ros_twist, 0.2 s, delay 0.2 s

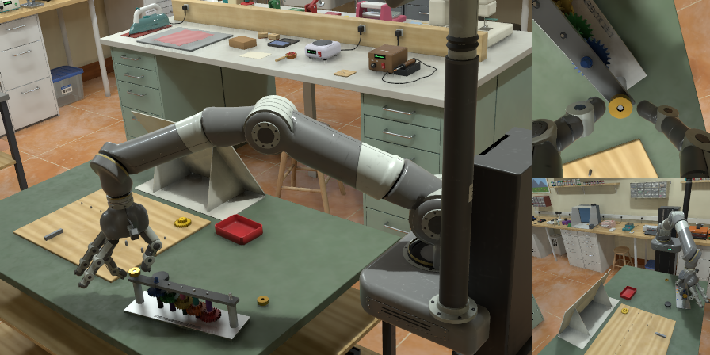R 698 337 113, 0 0 -100, 44 90 0, 36, tips 0 -30 176, 30 124 157, 0 29 178, -30 124 157. Base. Camera -591 1182 1042, 63 -65 -43, -74 -66 -8

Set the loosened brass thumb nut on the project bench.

twist: {linear: {x: 0.002, y: -0.004, z: -0.001}, angular: {x: -0.01, y: -0.02, z: -2.00}}
gripper: {position: 0.036}
thumb: {thumb_x: 0.000, thumb_y: 0.000, thumb_z: 0.000}
index: {index_x: 0.000, index_y: 0.000, index_z: 0.000}
middle: {middle_x: 0.000, middle_y: 0.000, middle_z: 0.000}
ring: {ring_x: 0.000, ring_y: 0.000, ring_z: 0.000}
cmd_vel: {linear: {x: 0.000, y: 0.000}, angular: {z: 0.00}}
